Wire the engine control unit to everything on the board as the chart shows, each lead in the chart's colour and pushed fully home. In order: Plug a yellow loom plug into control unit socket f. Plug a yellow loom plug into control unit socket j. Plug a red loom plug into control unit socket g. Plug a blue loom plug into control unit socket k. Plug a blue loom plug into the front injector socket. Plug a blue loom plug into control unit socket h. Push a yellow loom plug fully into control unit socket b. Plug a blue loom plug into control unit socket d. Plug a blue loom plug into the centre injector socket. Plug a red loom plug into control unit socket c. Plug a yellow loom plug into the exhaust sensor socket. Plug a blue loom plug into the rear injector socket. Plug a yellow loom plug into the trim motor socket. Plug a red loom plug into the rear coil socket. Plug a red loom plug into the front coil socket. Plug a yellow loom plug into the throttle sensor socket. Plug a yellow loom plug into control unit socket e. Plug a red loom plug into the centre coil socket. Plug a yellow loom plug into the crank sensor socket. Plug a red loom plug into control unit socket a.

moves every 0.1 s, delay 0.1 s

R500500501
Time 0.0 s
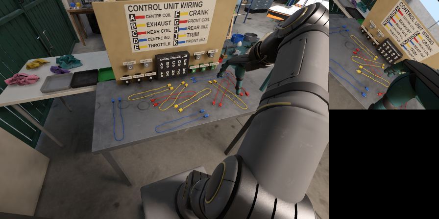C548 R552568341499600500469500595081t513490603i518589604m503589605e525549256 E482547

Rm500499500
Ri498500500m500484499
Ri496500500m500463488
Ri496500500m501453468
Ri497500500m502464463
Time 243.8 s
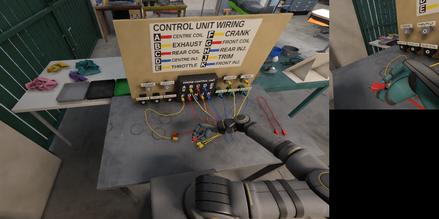C549 R537645328437557447435500576003t512529604i513550605m506538553e598592263 E492549

hold
hold
hold
hold
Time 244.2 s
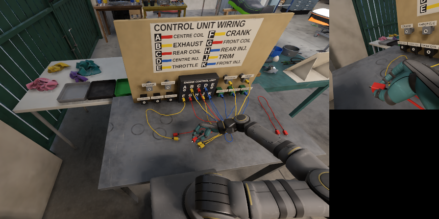C549 R536645328437556447435500576003t513528604i513550605m506538553e596592263 E492549

hold
hold
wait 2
R500500501500501500500
R499499505500505500500
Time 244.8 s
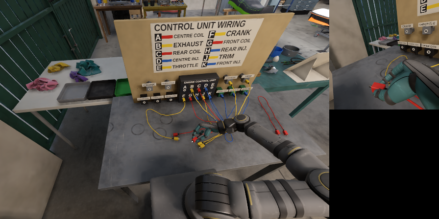C549 R536645328437557447435500576003t514528604i513550605m506538553e596592263 E492549

R498499511500509500500
R496498520500516500500
R496497527500521500500t502525489
R497496533500525500500
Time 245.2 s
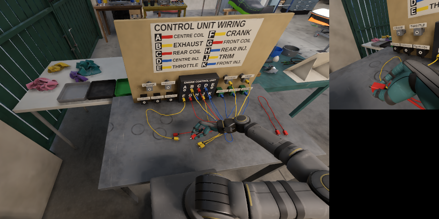C549 R535645335429556458450500586003t514528604i513549605m506538553e596591261 E492549

R499496536500526500500
R501497541500526500500
R501498543500526500500
R500498545500526500500
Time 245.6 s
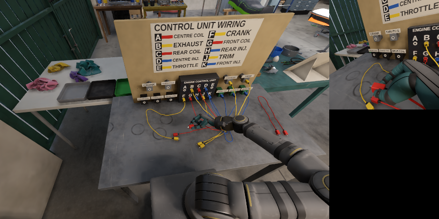C549 R534644350419556483479500598003t513528604i513550605m506538553e595589262 E492549

R499497546500527500500
R496497547500527500500
R493497547500527499500
R489498545501527499500
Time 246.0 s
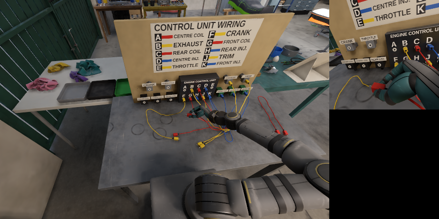C549 R533643368418556510512501599003t513528604i513550605m506538553e594586270 E492549

R486500542501527500500
R482503538500527500500
R479505534500527500500
R475506528500527499500
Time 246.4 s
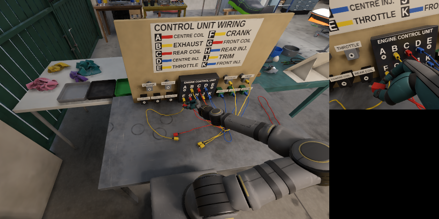C549 R529643381424556533540501592003t513528604i513550605m506538553e591584279 E492549

R474508522500526499500
R475509515500526500500
R477510508500526500500
R480510501500527499500
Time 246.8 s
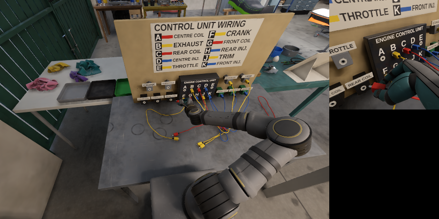C549 R520646390439556555568501574003t513528604i513550605m506538553e584582295 E492549

R483510496500527499500
R485510495500527499500e470516539
R487511497500526500500
R488512503500526500500
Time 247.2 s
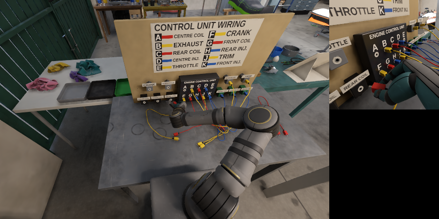C549 R515649389461556573588501547003t512529604i513550605m506538553e574585310 E492549

R490513510500525500500
R490519521500522499500
R491525529500516499500
R493524529500509500500
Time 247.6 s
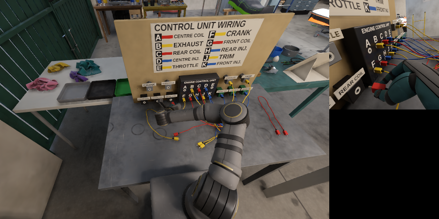C549 R512657396485557581598500518003t512529604i513550605m506538553e557597324 E492549

R496518523500504500500
R499510514
hold
R500501501
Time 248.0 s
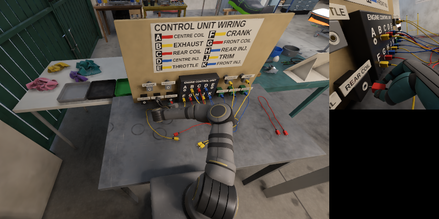C549 R511662402489557582599500514003t512529604i513550605m506538553e552601327 E492549

hold
hold
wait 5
R500498502496501500500
R500498504492502499500t504522491i504477489e498502501
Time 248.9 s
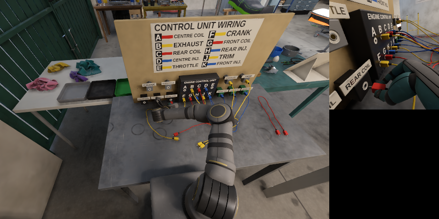C549 R511662402488557582599500514003t512529604i513550605m506538553e552601327 E492549

R500497505489503499500t504520492i504479490
R500498505490503499500t504519493i503480491
R500498506493503499500t504518494i502481492
R499499507t504517494i502482492
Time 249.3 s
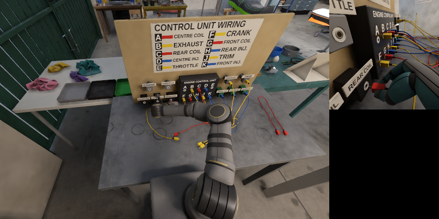C549 R511662403491566575599501511003t512529604i515550605m506538553e551602327 E492549

R499499507t505516494
R500499506t504516494i492486494
Ri491488495
hold
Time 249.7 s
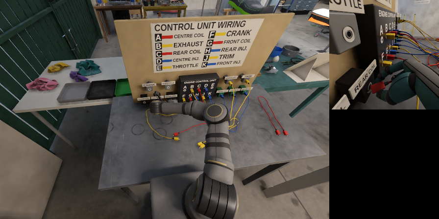C549 R511661406493568573600500509000t508531603i523547605m506538553e549602328 E492549

Rt508514496i500483493
hold
R500500501
hold
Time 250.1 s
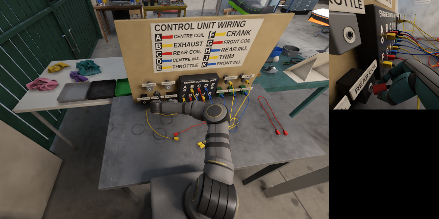C549 R511661406493568573600500510001t505530603i516550606m506538553e549602328 E492549

hold
R501500498
R501500496t510522491i502477489
R501500494t510525489i502475487
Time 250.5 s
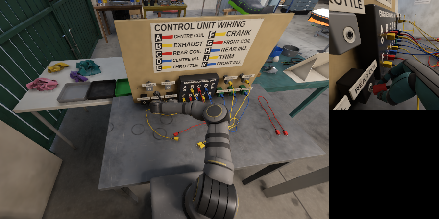C549 R511661406493568573600500510001t505530603i516549606m506538553e549602328 E492549

R501500493t510526489i503474487
R501500495
Rt510526488
hold
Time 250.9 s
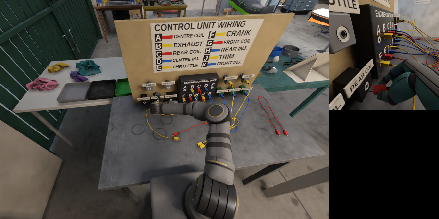C549 R511661404493568573600500510001t505530604i514549605m506538553e550601327 E492549

hold
R503499500500504500500
R505498501499508500500
R504498501499507500500
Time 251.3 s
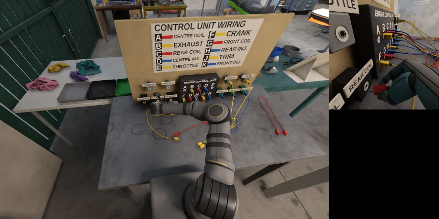C549 R511661403494568573600500508001t505530603i514549606m506538553e550602328 E492549

hold
hold
hold
R500499502501500500500
R500499504
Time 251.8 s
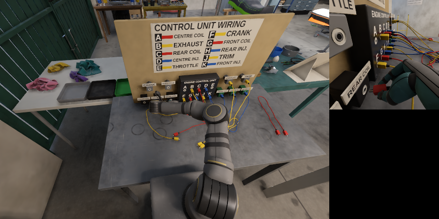C549 R512661404498568573600500502001t505530603i514549606m506538553e548602328 E492549

R500499506
R500500507
R500500507
R500500506t509525489
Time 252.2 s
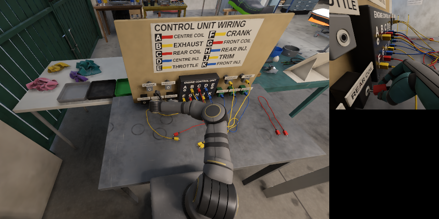C549 R512661406498568574600500502000t505530603i514549606m506538553e547603328 E492549

hold
hold
hold
R496501501
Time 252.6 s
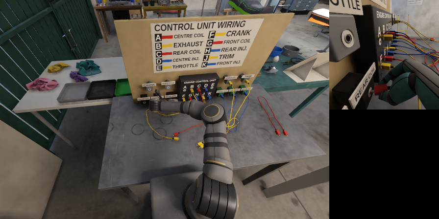C549 R512661407498568574600500502000t503531603i514549606m506538553e547603329 E492549

R493501501
R492501501
hold
hold
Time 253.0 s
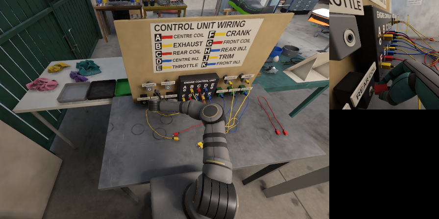C549 R511661407499568574600500501000t503532603i514550606m506538553e545603329 E492549

hold
R494502501
R492502501
R492502501i505472486
